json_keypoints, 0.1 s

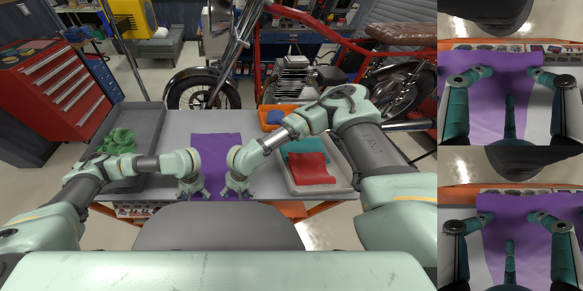R 325 -68 895, 0 0 -100, 49 87 0, 67, tips 0 -42 146, 36 21 147, -36 21 146. L 318 96 895, 0 0 -100, -51 86 0, 67, tips 0 41 147, 36 -21 147, -36 -21 147. Base. Head 0 52. Camera 101 0 1487, 61 0 -79, 0 -100 0
{"right": {"points": [324.5, -68.8, 1015.2, 303.4, -106.3, 895.1, 346.0, -30.5, 895.4], "thumb": [0.0, -41.9, 146.4], "index": [35.7, 20.7, 146.5], "middle": [-35.8, 20.5, 146.4]}, "left": {"points": [317.8, 96.1, 1015.3, 296.2, 133.2, 895.1, 340.5, 58.5, 895.5], "thumb": [0.0, 40.9, 146.6], "index": [36.4, -20.9, 146.5], "middle": [-35.7, -21.0, 146.7]}, "base": [0.0, 0.0, 0.000], "head": [0.000, 0.907]}

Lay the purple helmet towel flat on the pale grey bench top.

{"right": {"points": [323.8, -70.5, 1017.1, 301.6, -108.9, 896.6, 345.8, -29.3, 897.5], "thumb": [0.0, -47.3, 146.5], "index": [41.3, 22.8, 146.9], "middle": [-39.7, 22.6, 146.4]}, "left": {"points": [317.0, 98.1, 1016.1, 293.8, 136.2, 895.7, 340.5, 57.6, 896.6], "thumb": [0.0, 47.1, 146.6], "index": [42.2, -23.4, 146.7], "middle": [-38.8, -22.5, 146.7]}, "head": [-0.001, 0.907]}
